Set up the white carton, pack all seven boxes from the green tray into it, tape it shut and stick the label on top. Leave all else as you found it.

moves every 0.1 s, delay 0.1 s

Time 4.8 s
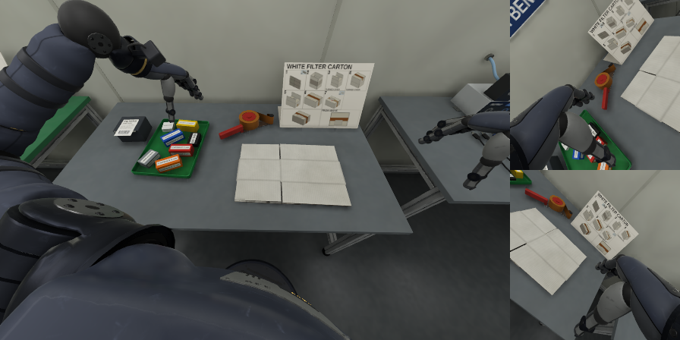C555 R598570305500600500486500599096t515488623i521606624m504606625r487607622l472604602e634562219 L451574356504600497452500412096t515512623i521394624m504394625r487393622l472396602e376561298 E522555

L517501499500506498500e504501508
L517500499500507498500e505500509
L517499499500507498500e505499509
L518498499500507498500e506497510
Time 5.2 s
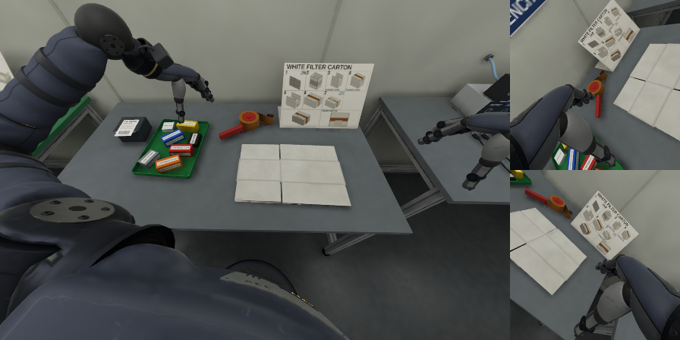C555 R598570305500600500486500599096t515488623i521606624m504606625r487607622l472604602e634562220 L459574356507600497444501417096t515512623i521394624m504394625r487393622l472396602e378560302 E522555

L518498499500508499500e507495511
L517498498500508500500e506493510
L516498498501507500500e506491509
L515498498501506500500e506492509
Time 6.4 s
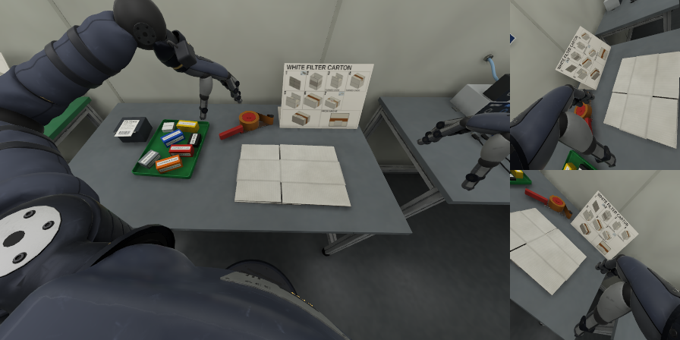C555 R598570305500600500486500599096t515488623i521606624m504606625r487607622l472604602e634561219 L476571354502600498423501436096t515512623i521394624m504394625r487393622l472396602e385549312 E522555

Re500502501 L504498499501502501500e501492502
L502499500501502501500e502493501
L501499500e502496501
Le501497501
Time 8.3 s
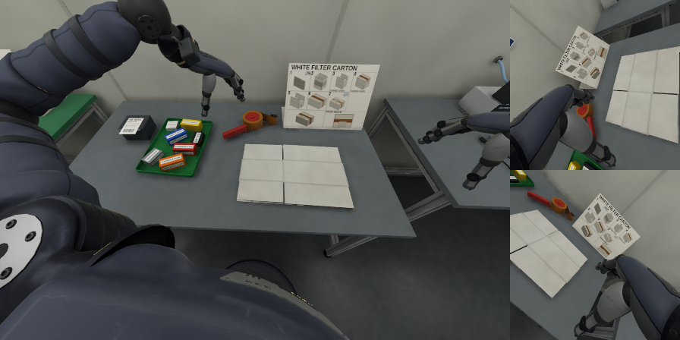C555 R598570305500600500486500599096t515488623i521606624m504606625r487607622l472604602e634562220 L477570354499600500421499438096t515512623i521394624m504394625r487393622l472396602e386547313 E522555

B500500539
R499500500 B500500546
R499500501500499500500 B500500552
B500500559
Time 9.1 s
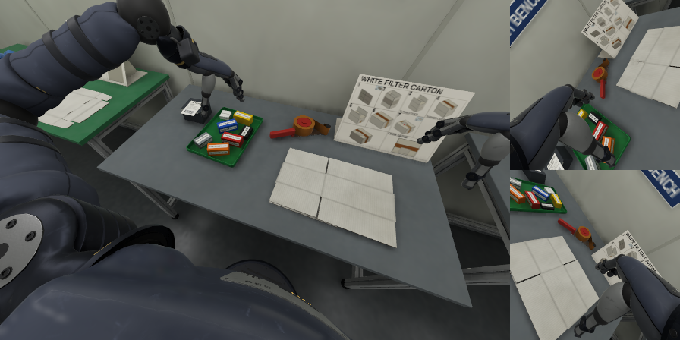C555 R597570305500600500486500599096t515488623i521606624m504606625r487607622l472604602e634562220 L476571354500600500421499438096t515512623i521394624m504394625r487393622l472396602e386547313 E522555

B500500579
B500500580
R499500500 B500500581
B500500581
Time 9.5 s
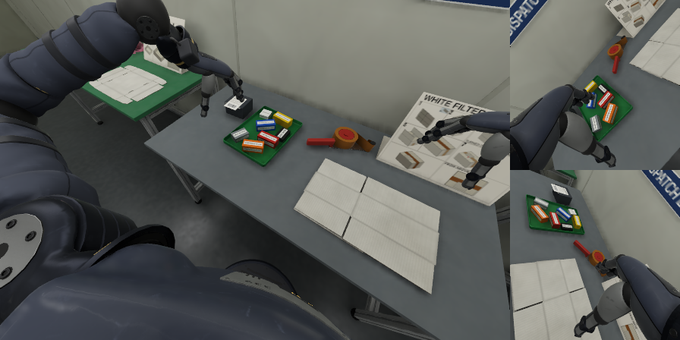C555 R597570305500600500486500599096t515488623i521606624m504606625r487607622l472604602e634562220 L476571354500600500421500438096t515512623i521394624m504394625r487393622l472396602e386547313 E522555

B500500581
B500500579
B500500577
B500500573
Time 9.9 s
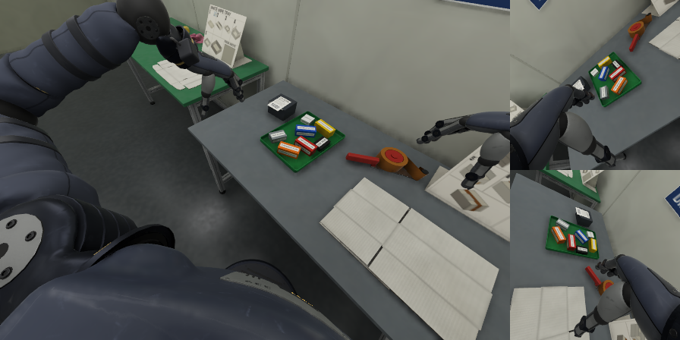C555 R597570305500600500486500599096t515488623i521606624m504606625r487607622l472604602e634562220 L476571354500600500421500438096t515512623i521394624m504394625r487393622l472396602e386547313 E522555

B500500569
B500500565
B500500560
B500500554
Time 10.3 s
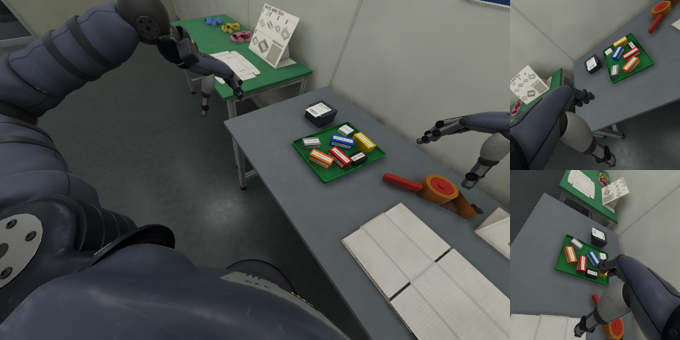C555 R597570305500600500486500599096t515488623i521606624m504606625r487607622l472604602e634562220 L476571354500600500421500438096t515512623i521394624m504394625r487393622l472396602e386547313 E522555

R501500499 B500500547
B500500540
L501499500 B500500533
B500500526
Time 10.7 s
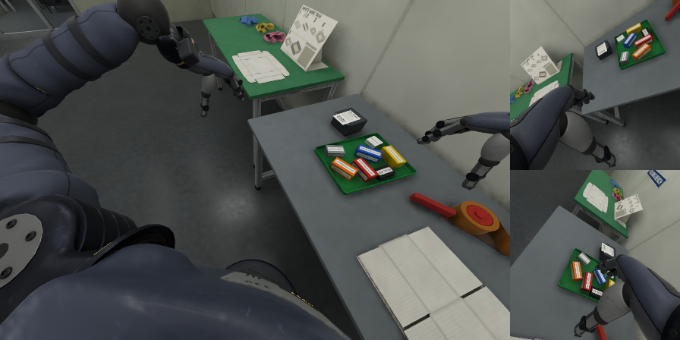C555 R598570305500600500486500599096t515488623i521606624m504606625r487607622l472604602e634562220 L477571354500600500421500438096t515512623i521394624m504394625r487393622l472396602e386547313 E522555

R501500499 L501500500 B500500518
R501500499500501500500 L502500500 B500500509
B498500501
B491500492
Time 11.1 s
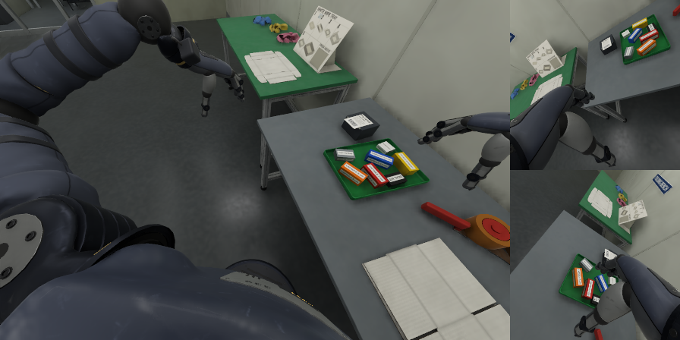C555 R598570305500600500487500599096t515488623i521606624m504606625r487607622l472604602e634562219 L477571354500600500421500438096t515512623i521394624m504394625r487393622l472396602e386547313 E522555

B481500483
R499498496 B471501474
B461501466
R500498496 B452502459
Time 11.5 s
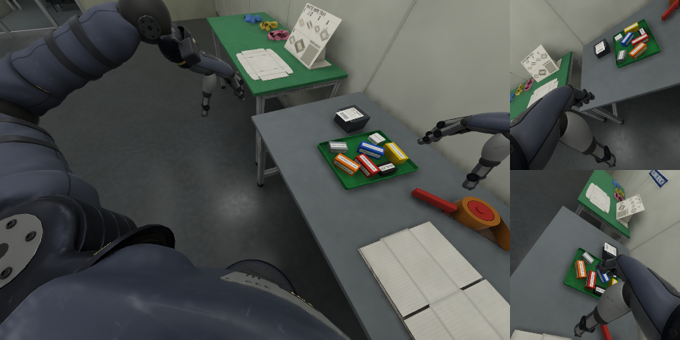C555 R598571305500600500486500599096t515488623i521606624m504606625r487607622l472604602e634562219 L477571354500600499421499438096t515512623i521394624m504394625r487393622l472396602e386547313 E522555

R500499497 L500499498 B446502454
B441503450
B437503446
B434503445
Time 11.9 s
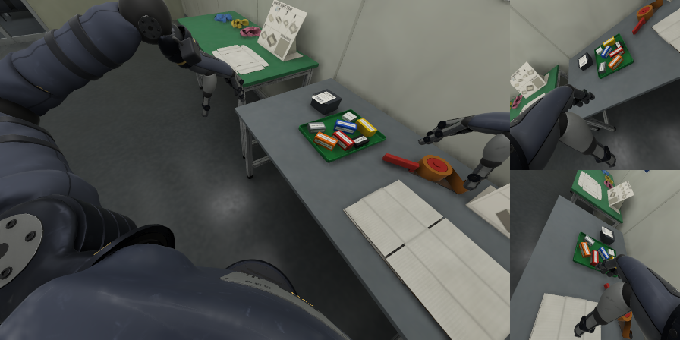C555 R598570305500600500486500599096t515488623i521606624m504606625r487607622l472604602e633562219 L477571354499600500421499438096t515512623i521394624m504394625r487393622l472396602e386547313 E522555

B434503445
B436503446
L500500501500501499500 B440503449
L500501502 B445503454
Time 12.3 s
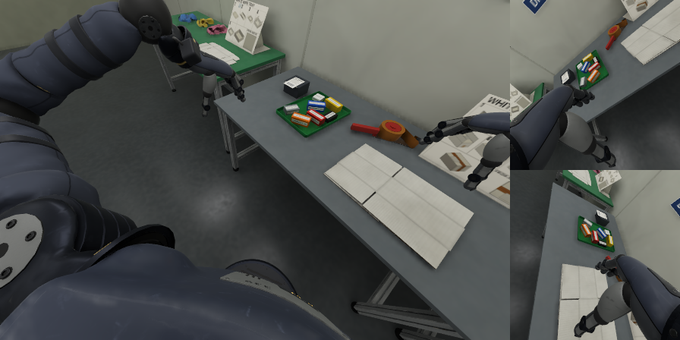C555 R598570305500600500486500599096t515488623i521606624m504606625r487607622l472604602e634562220 L477570354500600500421500439096t515512623i521394624m504394625r487393622l472396602e386547314 E522555

L499501502500500500500 B452502459
B460502467
B469501474
R500501503 B479501483
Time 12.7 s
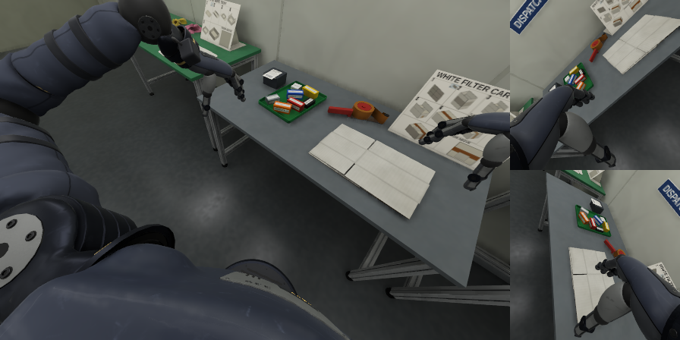C555 R598570305500600500487500599096t515488623i521606624m504606625r487607622l472604602e634562220 L477570354500600500421500439096t515512623i521394624m504394625r487393622l472396602e386547314 E522555

R500501504 L499502503 B489501492
R500501504 L499502503 B501501494
B515501486
B528500470
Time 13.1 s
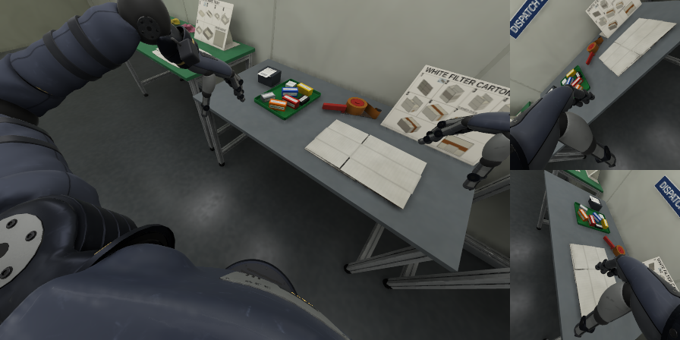C555 R598570305500600500487500599096t515488623i521606624m504606625r487607622l472604602e635562221 L477570354500600500421501439096t515512623i521394624m504394625r487393622l472396602e387547314 E522555

L504502504 B540499453
R505503502 B550498443
R504502501 B556497438
L502500501 B559497435
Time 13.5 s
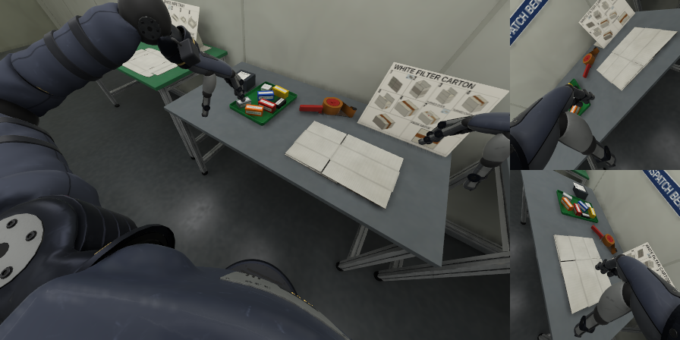C555 R598570305500600500487500599096t515488623i521606624m504606625r487607622l472604602e634562219 L477571354500600500421500439096t515512623i521394624m504394625r487393622l472396602e386547313 E522555

B559496436
B556497439
R501500498 B550497447
B540498457
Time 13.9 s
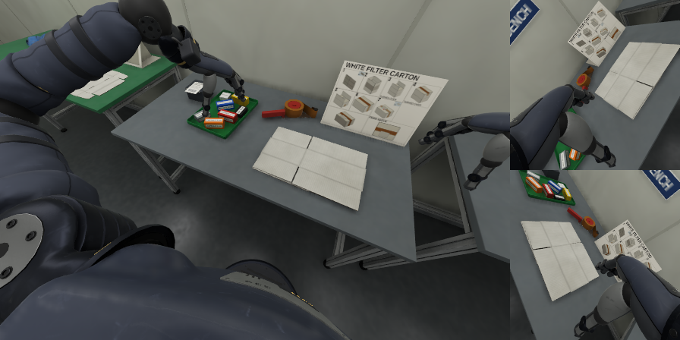C555 R598571304500600500486500599096t515488623i521606624m504606625r487607622l472604602e633561218 L477571354500600500421500439096t515512623i521394624m504394625r487393622l472396602e386547313 E522555

B528499470
R497498497 L497498496 B514499485
R496497498 L495498496
L496498496
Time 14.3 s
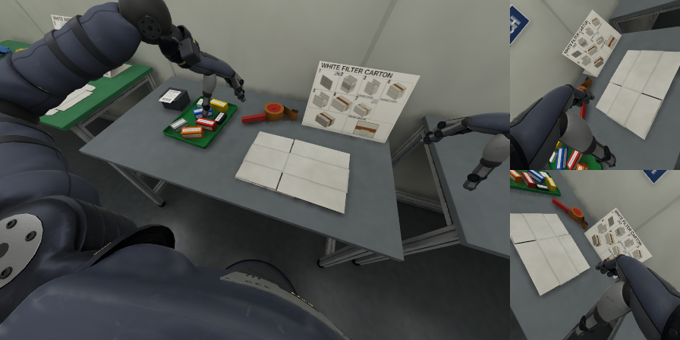C555 R598571305500600500486500599096t515488623i521606624m504606625r487607622l472604602e633562219 L477571354500600500421500439096t515512623i521394624m504394625r487393622l472396602e386547313 E522555

hold
hold
hold
hold
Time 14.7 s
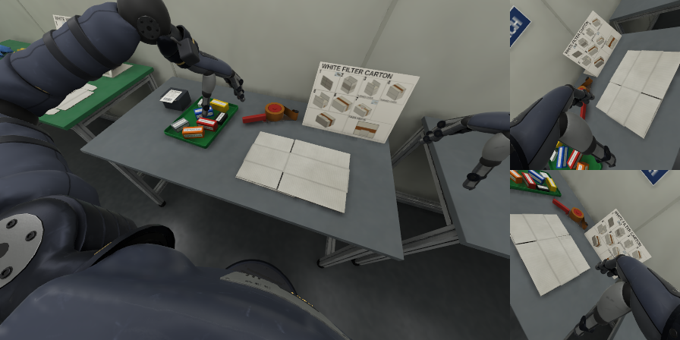C555 R598570305500600500486500599096t515488623i521606624m504606625r487607622l472604602e634562219 L477571354500600500421500439096t515512623i521394624m504394625r487393622l472396602e386547313 E522555

hold
hold
hold
B500500500
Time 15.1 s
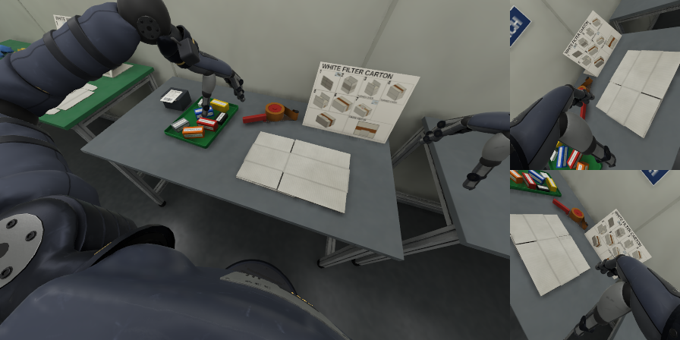C555 R598570305500600500486500599096t515488623i521606624m504606625r487607622l472604602e634562220 L477570354500600500421500439096t515512623i521394624m504394625r487393622l472396602e386547313 E522555

E506490
E521467
E537441
E546428
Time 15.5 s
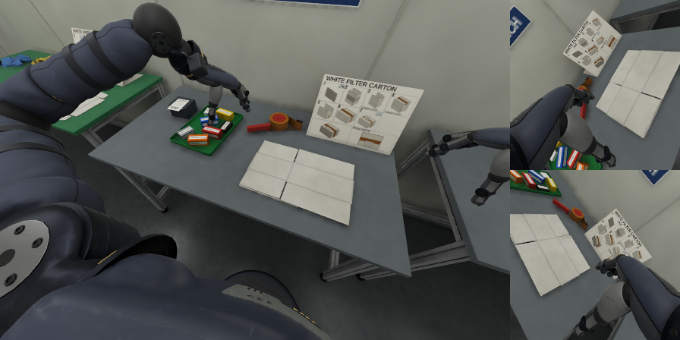C549 R603572296500600500494500600096t515488623i521606624m504606625r487607622l472604602e632564208 L486573354500600500417500445096t515512623i521394624m504394625r487393622l472396602e392549320 E526548

E540436
hold
hold
hold
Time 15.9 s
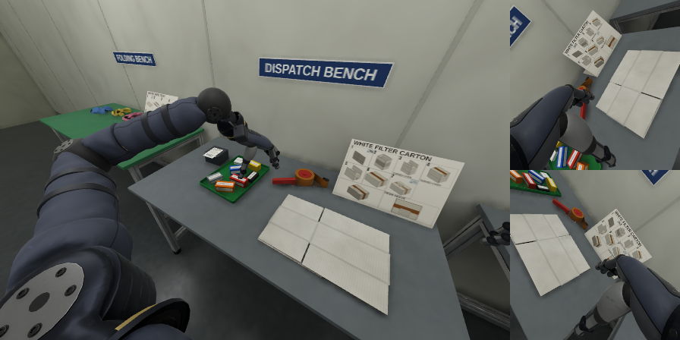C536 R611577279500600500508500600096t515488623i521606624m504606625r487607622l472604602e628568188 L503577352500600500410500457096t515512623i521394624m504394625r487393622l472396602e405553331 E534536

hold
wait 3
E495501
E474504
E443510
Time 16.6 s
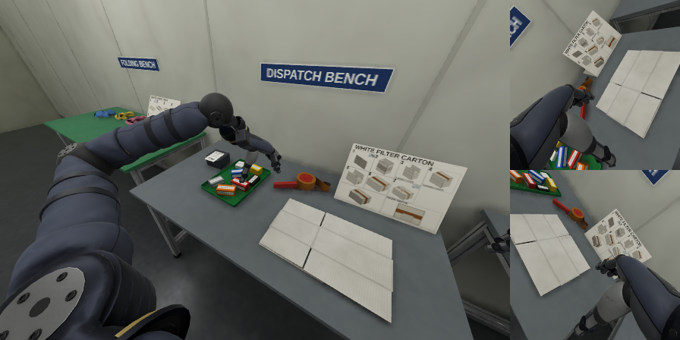C536 R609577282500600500505500600096t515488623i521606624m504606625r487607622l472604602e629568191 L500577352500600500411500454096t515512623i521394624m504394625r487393622l472396602e403553329 E532536

E413515
E396518
E399517
E422513
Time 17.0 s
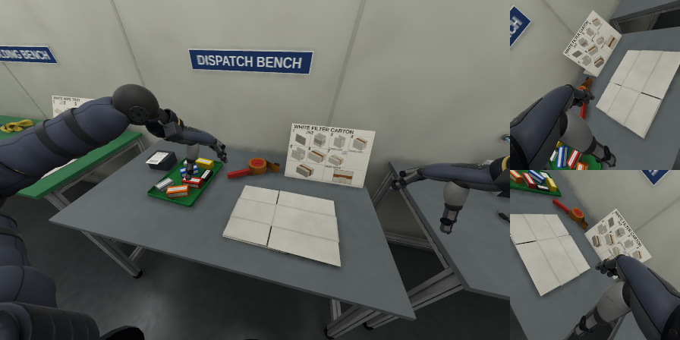C540 R579575322500600500465500594096t515488623i521606624m504606625r487607622l472604602e633567247 L451576344500600500436500423096t515512623i521394624m504394625r487393622l472396602e371552284 E509540

hold
hold
hold
hold
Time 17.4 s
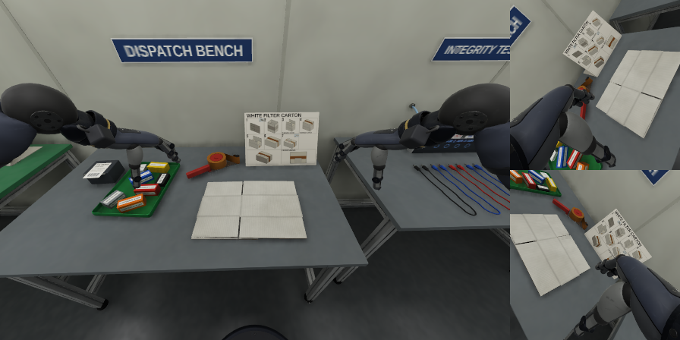C542 R564575334500600500451500587096t515488623i521606624m504606625r487607622l472604602e629566268 L434575335500600500449500414096t515512623i521394624m504394625r487393622l472396602e364551264 E500541

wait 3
Lt502499500i500499499
Lt527482502i501494497m500494499r500498500
Lt554452492i503477488m500480496r499489496l498497498
Lt555425473i504470481m500467488r497476488l495493495
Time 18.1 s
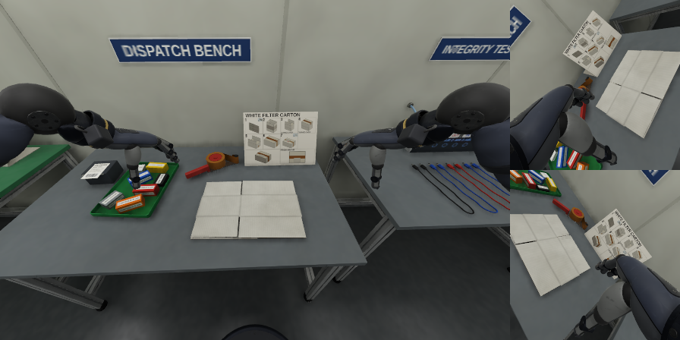C542 R564575334500600500451500587096t515488623i521606624m504606625r487607622l472604602e629566268 L433575335500600500449500414096t533502625i522390622m504390625r487391621l472395602e364551263 E500541

Lt522413456i504474480m500467484r496474484l491486489
Lt487431460m500480486r496475481l491485486
Lt477461477m500490491
Lt484485492i501496495m501493492r499493493
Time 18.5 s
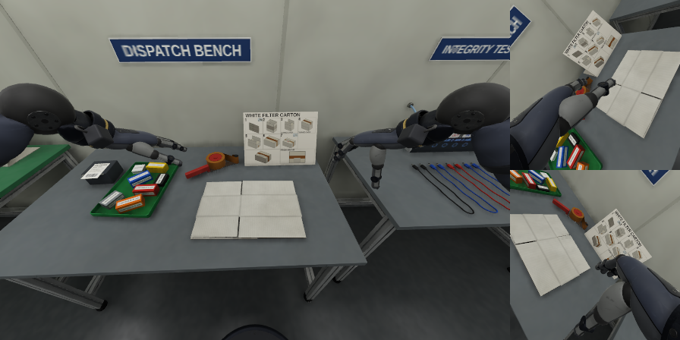C542 R564575334500600500451500587096t515488623i521606624m504606625r487607622l472604602e629566268 L433575335500600500449500414034t567405580i526360601m504353608r483359601l463382592e364551263 E500541

Lt493495498l498497496
R499506503500502500500t500506501i500494501m500493500r500493500l500495503 L498508502501501499500t496498499m500497497l498496495
R498522511500505500500t500512501i500488501m500488500r500488500l500491505 L492527507502505498500
R496536518500508500500t500512501i500486501m500488500r500488500l500491504 L486543511503508497500
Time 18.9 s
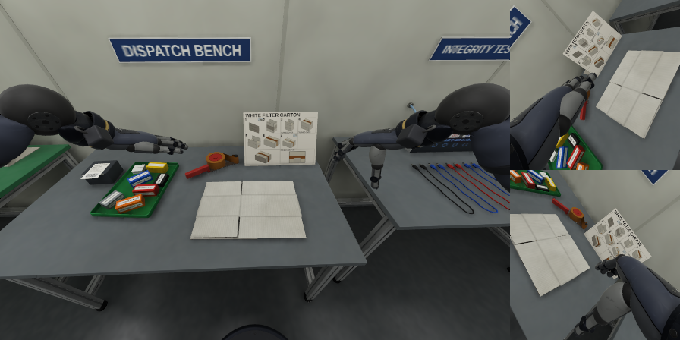C542 R564577335500600500453500588095t515492624i521601625m504602625r488602622l472601604e628568268 L433578336501600501447501415029t556396574i527357597m504347602r482355598l461380589e363553261 E500541

R495540522500510500500t500511500i500490500m500489500r500489500l501491504 L484548513504509496500
R495540522500510500500t500507501i500498500m500498500r500494500l501495502 L485548512504509496500
R495540520501510500500t500502500i500500499m500499500r500499500 L485548512504508496500
R496540520501510500500t500506500i500497500m500498500r500499500 L485548512504508496500
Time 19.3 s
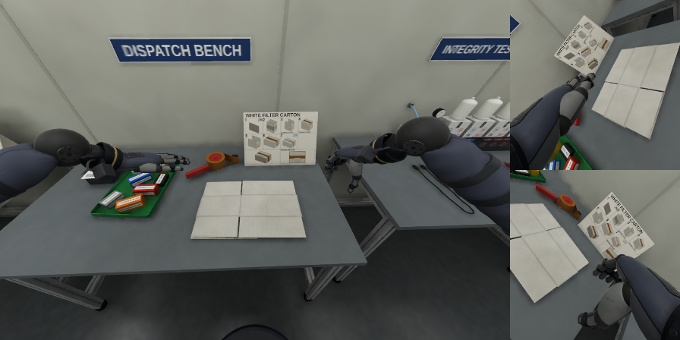C542 R562595344500600499466501594071t515505625i521590626m504591625r488590622l473591608e626575271 L427599342507600505437509423029t555396574i527356597m504347602r482355598l460380589e362558256 E500541

R496539520501509500500t501517499i500491500m500494500 L485548512504509496500
R495539521501509500500t500500499i500498500m500499500 L486548512504509496500
R495540521500510500500t500494500i500502500m500499500 L485548512504509496500
R496540520500510500500 L485548512504509496500e505514512
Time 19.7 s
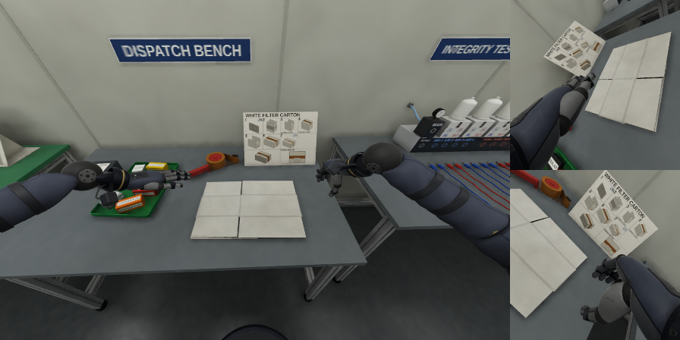C542 R560613354500600500480500598060t515512624i521585625m504588625r488589622l473591609e620584275 L420621347514599509428517433029t555396574i527356597m504347602r482355598l460380589e363564258 E500541

R496540520501510499500 L485548513505509496500
R496540520501510499500 L485547513505509496500
R495540521500509500500 L486549512504509496500
R495539521500509500500e482516510 L485548513504509497500
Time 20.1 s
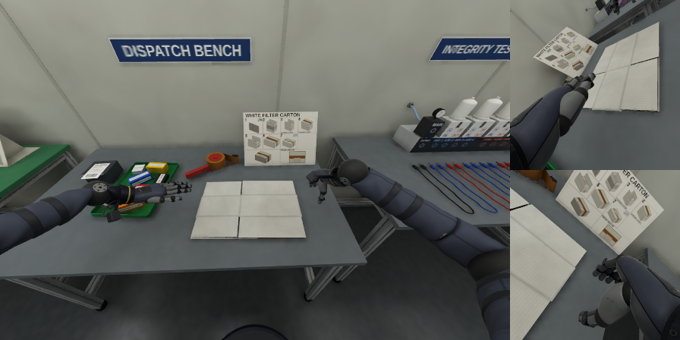C542 R558631363500600500495500600067t515506625i521588625m504588625r488589622l473591609e612593280 L414642353523597513421526445029t555396574i527356597m504347602r482355598l460380589e367576266 E500541

R496539520501510500500 L485548513504509497500
R497532517501508500500 L488540511504507497500
R498518509500504500500 L494521505
L498505501
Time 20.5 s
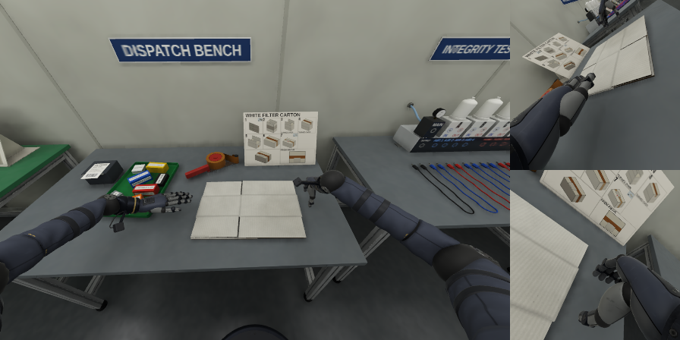C542 R556646370500600499508501600067t515506625i521588625m504588625r488589622l473591609e605598283 L409661358530594515417533456029t555396574i527356597m504347602r482355598l460380589e376588273 E500541

hold
R501499498501500500500 L500499499
hold
hold
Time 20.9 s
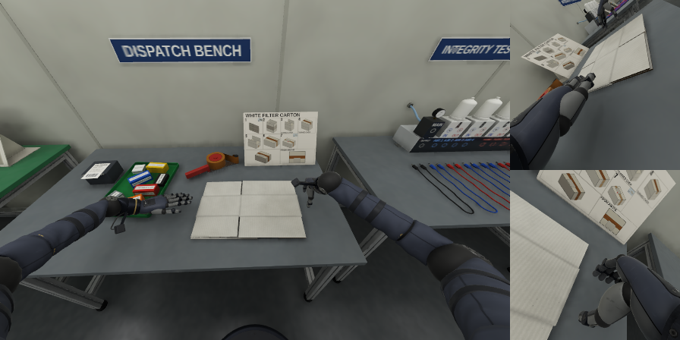C542 R556646371500600500508500600067t515506625i521588625m504588625r488589622l473591609e605599283 L408661358529594515416533456029t555396574i527356597m504347602r482355598l460380589e376588274 E500541

hold
R500499500
R499498501
hold
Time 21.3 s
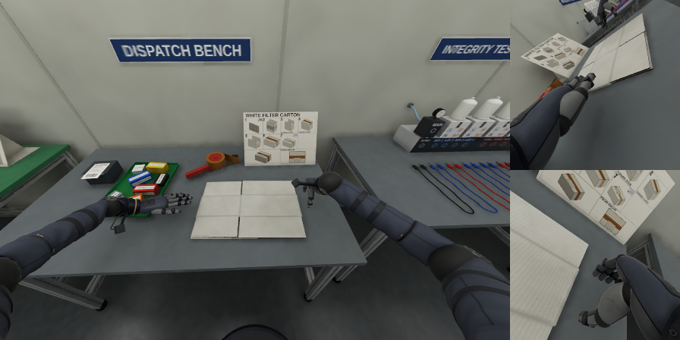C542 R556646371500600500508500600067t515506625i521588625m504588625r488589622l473591609e605598283 L408661358529595515416533456029t555396574i527356597m504347602r482355598l460380589e376588274 E500541

hold
hold
R499518499 L505517501e511518502
R497535499 L509534501
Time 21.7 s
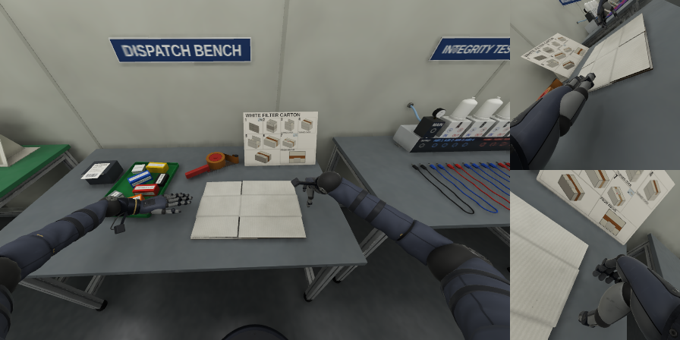C542 R556649371500600500508500600067t515506625i521588625m504588625r488589622l473591609e605600283 L409664359529594515417533456029t555396574i527356597m504347602r482355598l460380589e378591274 E500541

R496534499 L508535500
R495523500 L504523500
R491512499 L502511499
R486503499
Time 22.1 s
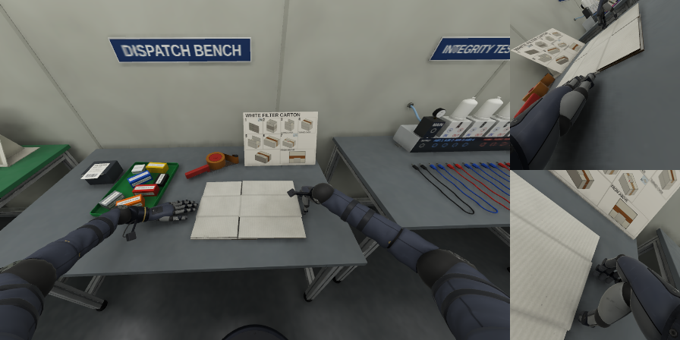C542 R553660371500600500508500600067t515506625i521588625m504588625r488589622l473591609e601604282 L412675358529594515417533456029t555396574i527356597m504346601r482355598l460380589e384598276 E500541

R484500499
R484497500m500501500
R483490500 L500501500500501500500
R482480500
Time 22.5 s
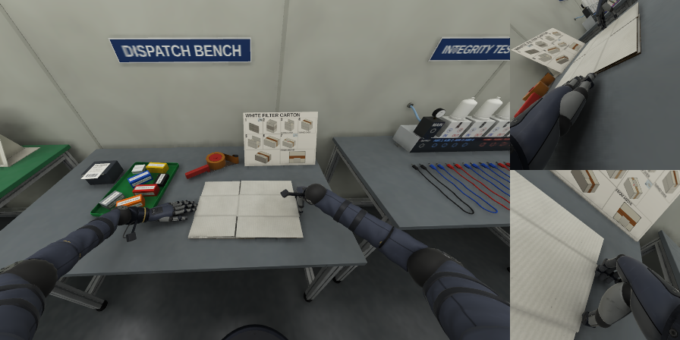C542 R548658371501600500509500600067t512506624i519588625m504588625r488589622l473591609e597605284 L410675358529594516417533455029t555396574i525357597m503347602r482355598l460380589e384598276 E500541

R485467500t504499500e499490511 Lm502500500
R487458500500499501500t506499500e503485512 Li504499499m503499500
R485456499t508498500 Lm504499499
R480457499t509498500 Li505498498m505499499
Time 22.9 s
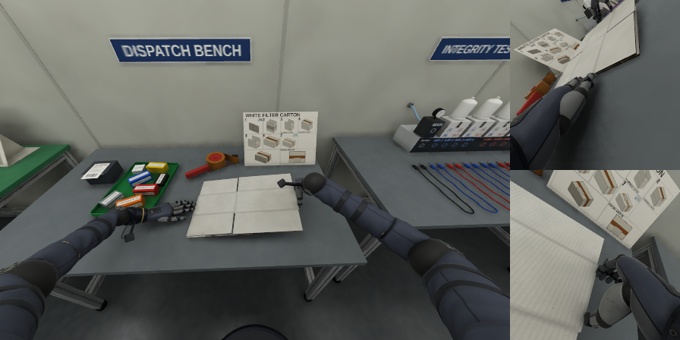C542 R544642371501600500510500600067t510507624i518589625m504589625r488589622l473591609e598600288 L410674358530594516418534455028t555396574i523358598m502347603r482355598l460380589e384599276 E500541

R475459499t510498500i504498500 L507501501i506498498m505503503
R470463499t512498500i506498500 Li507497497m505498496
R465473499t513498500 Lm506496495
R461483499t515497501i507497501 Li506498497m507494492
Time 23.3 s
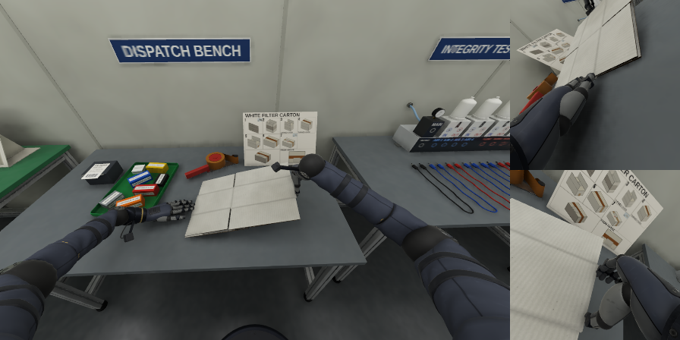C542 R537626372502600501511499599067t508507623i517590624m504589625r488589622l473591609e593595295 L408673359531594517419535454027t555396574i529355596m498352608r482355598l460380588e383599276 E500541

R457489498t517497501i508496501 Li500500499m508493491
R452492498t519497501 Lm511493491
R442494498t522496501i510494501e466497518 Li499500499m519491489
R432495497t524495501i512493502m501499500e459496519 Li501500500m524489487
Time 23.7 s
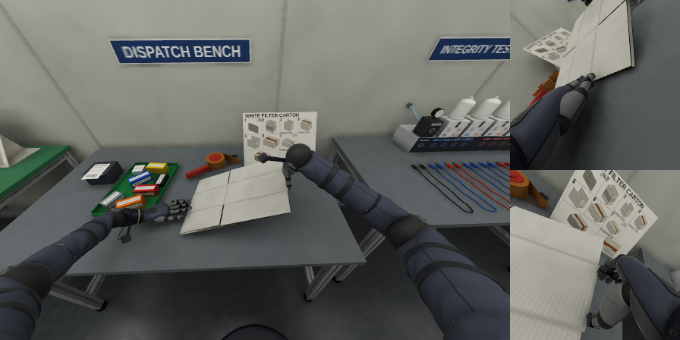C541 R526618373503600501514498599067t503509623i513592624m502590625r488589622l473591609e584593303 L405673359531593520421537451024t555396574i527356597m484358611r481355597l460380588e381599275 E500541

R425499496t527494501i514491502e454498517 Li501499498m530486484l500498497
R497503504499500500500t531493501i517489502m502498500 L498505503499501499500i502500499m536484482
R511509503499499499500t533491501i517486502 Li503499498m537486482
Rt513498499i503494500m501499500 Lm512500496
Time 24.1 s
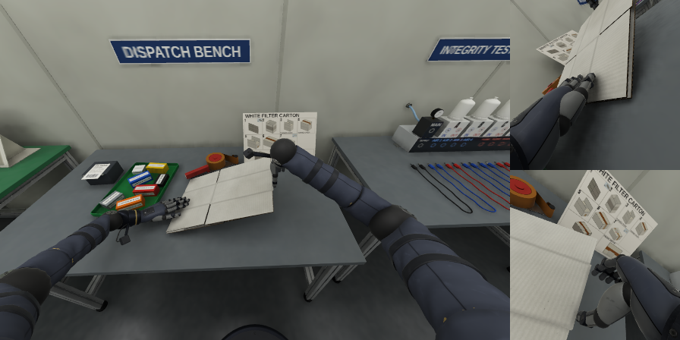C542 R524617373504600501516498599068t529503624i528583626m503589625r488589622l473591609e582592303 L404674358535591522426541447031t555396574i527356597m516343594r482355597l461380589e383600272 E500541

Rt491502501i495503500 L505498501m495501504
R503498498t487503501i494506500 L502497499i499500499m489502507
R501500499t487503500i495505499 L502499500500501502500i499500498m489502506
R496512500498495501500t493501500 Li499499498m492503505
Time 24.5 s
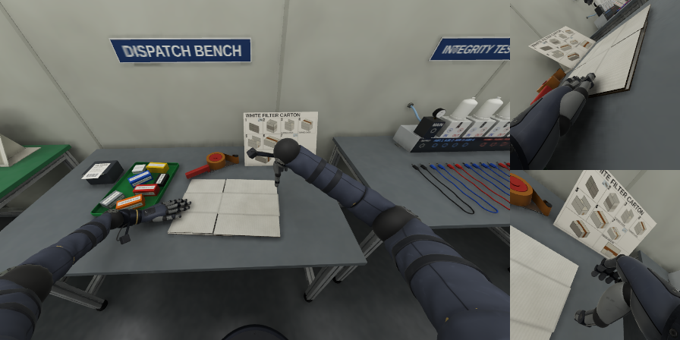C542 R523617373504600502515498599067t519505624i522587626m504588625r488589622l473591609e581592304 L405673359532593520422538450030t555396574i527358599m509344598r482355597l461380589e383599274 E500541

R492524499496489501500i499501500 Li500498497
R490529497496486501500 Li500498497
R490530496496485501500 Li500498496
R490529497497486501500 L500501500i500498496
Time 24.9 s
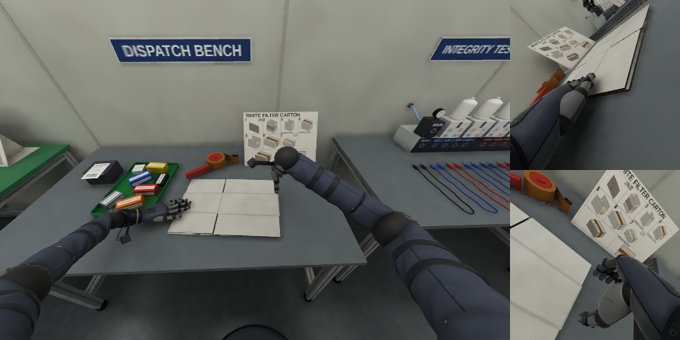C542 R519628372503600496495504600068t515505624i521588626m504588625r488589622l473591609e581596301 L405673359532593520422538450029t555396574i527358599m504346601r482355597l461380589e383599274 E500541

R489529498496486501500 Li500498496
R488530498496486501500 Li500498496
R489530497496487501500 L499500500499500501500i500499495
R494528498498491501500 L497496501498503504500i500498494
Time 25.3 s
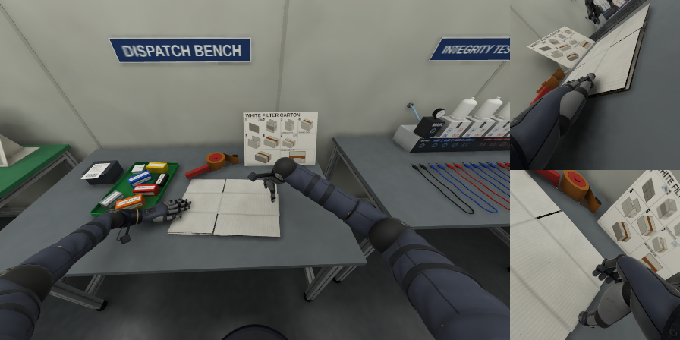C542 R514642371504599490474510596068t515505624i521588626m504588625r488589622l473591609e580599299 L405673359531593520422537450030t555396574i527356597m504346601r482355597l461380588e383599274 E500541

R498526499 L495492503496507508500i500499497
R500526499e499507496 L494490504494508510500i500501503
R500525500 L494490505495507509500i500502504
R501523500 L495497503497505506500i500501503
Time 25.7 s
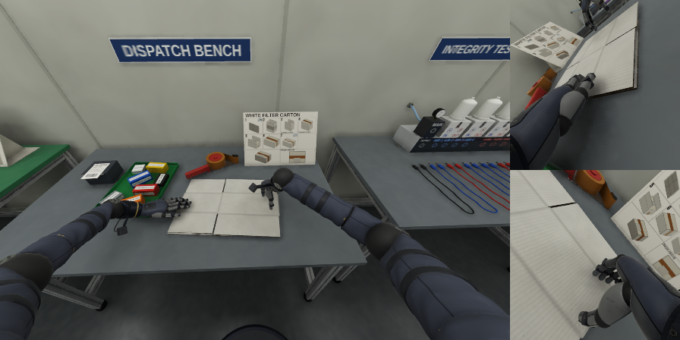C542 R513653370503599490471511595068t515505624i521588626m504588625r488589622l473591609e578603298 L402670360520597511413523457029t555396574i527357597m504346601r482355597l461379588e383594279 E500541

R500521500 L498505500
R500514500 L499506499
R502513498 L501507500i500501500m501503504
R507512498 L506507499i501502502
